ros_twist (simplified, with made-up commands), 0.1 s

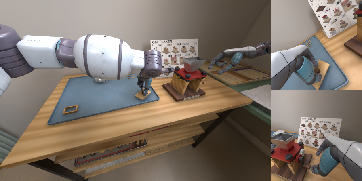R 735 -567 152, -7 53 -84, 98 19 5, 26, tips 21 26 153, 22 90 155, 9 54 93. L 710 -106 38, 0 0 -100, -98 -17 0, 16, tips 22 -32 153, 23 -83 154, 8 -54 90. Camera 263 -9 400, 78 -8 -62, -11 -99 0

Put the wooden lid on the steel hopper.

right_twist: {linear: {x: 0.000, y: 0.000, z: 0.000}, angular: {x: 0.00, y: 0.00, z: 0.00}}
right_gripper: {position: 0.026}
right_thumb: {thumb_x: 0.000, thumb_y: 0.000, thumb_z: 0.000}
right_index: {index_x: 0.000, index_y: 0.000, index_z: 0.000}
right_middle: {middle_x: 0.000, middle_y: 0.000, middle_z: 0.000}
left_twist: {linear: {x: -0.005, y: 0.002, z: 0.003}, angular: {x: 0.00, y: 0.00, z: 0.00}}
left_gripper: {position: 0.007}
left_thumb: {thumb_x: 0.010, thumb_y: -0.021, thumb_z: 0.001}
left_index: {index_x: 0.007, index_y: 0.015, index_z: 0.002}
left_middle: {middle_x: 0.010, middle_y: 0.005, middle_z: -0.018}
